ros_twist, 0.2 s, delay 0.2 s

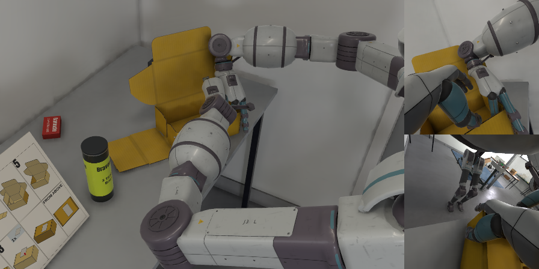R 657 -419 849, 3 -3 -100, -72 69 -4, 20, tips 33 65 146, 34 157 140, 6 55 142. L 689 -350 939, 15 -54 -83, -65 58 -50, 73, tips 21 -12 153, 30 -104 154, 6 -105 154. Base. Camera 204 752 1810, 33 -69 -65, -88 -47 4

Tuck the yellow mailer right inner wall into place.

right_twist: {linear: {x: -0.003, y: -0.004, z: -0.014}, angular: {x: 0.00, y: 0.00, z: 0.00}}
right_gripper: {position: 0.017}
right_thumb: {thumb_x: 0.000, thumb_y: 0.000, thumb_z: 0.000}
right_index: {index_x: 0.000, index_y: 0.000, index_z: 0.000}
right_middle: {middle_x: 0.000, middle_y: 0.000, middle_z: 0.000}
left_twist: {linear: {x: 0.000, y: 0.000, z: 0.000}, angular: {x: 0.00, y: 0.00, z: 0.00}}
left_gripper: {position: 0.078}
left_thumb: {thumb_x: 0.004, thumb_y: 0.006, thumb_z: -0.004}
left_index: {index_x: 0.000, index_y: 0.000, index_z: 0.000}
left_middle: {middle_x: 0.000, middle_y: 0.000, middle_z: 0.000}
cmd_vel: {linear: {x: 0.000, y: 0.000}, angular: {z: 0.00}}
